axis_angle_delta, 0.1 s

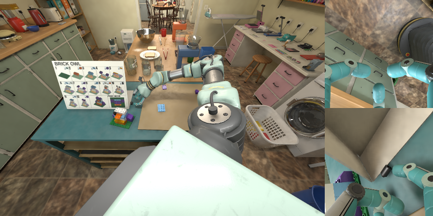R 532 -367 908, 56 52 -64, -48 -43 -77, 44, tips 0 25 109, 28 16 147, -28 16 147. L 360 425 1093, -1 0 -100, 21 -98 0, 27, tips 0 22 133, 18 -11 133, -18 -10 133. Base. Head -54 50. Camera 69 -62 1436, 38 -52 -77, -81 -59 0

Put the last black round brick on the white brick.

right position: 1.0 1.0 -1.4; gripper: 4.3; thumb: 0.0 0.0 0.1; index: -0.1 0.0 0.0; middle: 0.1 0.0 0.0
left position: 0.0 0.0 0.0; gripper: 2.7; thumb: 0.0 0.0 0.0; index: 0.0 0.1 0.0; middle: 0.0 0.0 0.0
base: 0.0 0.0 0.0
